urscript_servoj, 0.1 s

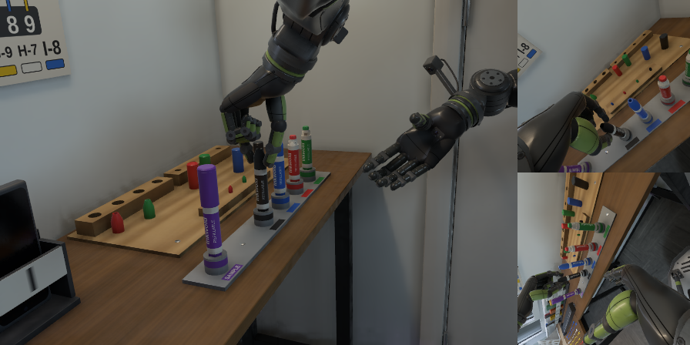R joints -22 11 -36 110 50 -37 76, 232 113 839, -6 100 8, 61 10 -79, 96, tips 15 -12 123, 21 106 124, 4 106 125, -13 107 122, -28 104 102. L joints -7 69 -30 134 12 -68 76, 334 309 853, 0 0 -100, -97 -23 0, 10, tips 11 -30 124, 20 -64 125, 7 -44 69, -10 -42 62, -21 -41 56. Torso joints 477. Camera -161 775 1045, 70 -65 -30, -70 -71 -6
servoj([-0.3823, 0.1954, -0.6243, 1.9207, 0.8668, -0.6445, 1.3241]) # right
rq_move(0) # right
set_thumb([0.015, -0.012, 0.123]) # right
set_index([0.021, 0.106, 0.124]) # right
set_middle([0.004, 0.106, 0.125]) # right
set_ring([-0.013, 0.107, 0.122]) # right
set_little([-0.028, 0.104, 0.102]) # right
servoj([-0.1283, 1.2123, -0.5272, 2.3357, 0.2122, -1.1786, 1.3251]) # left
rq_move(230) # left
set_thumb([0.011, -0.030, 0.124]) # left
set_index([0.020, -0.064, 0.125]) # left
set_middle([0.007, -0.044, 0.069]) # left
set_ring([-0.010, -0.042, 0.062]) # left
set_little([-0.021, -0.041, 0.056]) # left
set_torso([0.477])

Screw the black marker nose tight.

rq_move(239) # left
set_thumb([0.018, -0.034, 0.123]) # left
set_index([0.016, -0.060, 0.124]) # left
set_middle([0.007, -0.044, 0.068]) # left
